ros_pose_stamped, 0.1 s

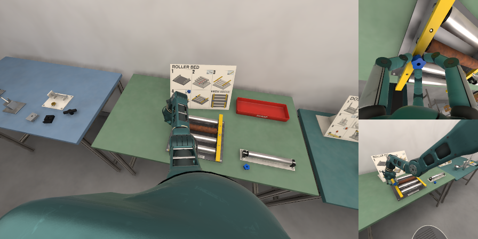R 537 223 86, 3 -21 -98, 9 -97 21, 30, tips 0 -23 153, 20 11 153, -21 12 153. Base. Camera 96 27 861, 52 21 -83, 37 -93 0
pose: {position: {x: 0.5369, y: 0.2229, z: 0.0863}, orientation: {x: 0.993, y: 0.049, z: 0.008, w: 0.107}}
gripper: {position: 0.0300}
thumb: {thumb_x: 0.0000, thumb_y: -0.0232, thumb_z: 0.1532}
index: {index_x: 0.0197, index_y: 0.0113, index_z: 0.1528}
middle: {middle_x: -0.0208, middle_y: 0.0120, middle_z: 0.1530}
base: {forward: 0.0000, left: 0.0000, turn_left: 0.000}

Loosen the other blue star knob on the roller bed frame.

pose: {position: {x: 0.5366, y: 0.2217, z: 0.0862}, orientation: {x: 0.948, y: 0.299, z: 0.035, w: 0.101}}
gripper: {position: 0.0027}
thumb: {thumb_x: 0.0000, thumb_y: 0.0092, thumb_z: 0.1342}
index: {index_x: -0.0152, index_y: -0.0089, index_z: 0.1257}
middle: {middle_x: 0.0162, middle_y: -0.0098, middle_z: 0.1248}
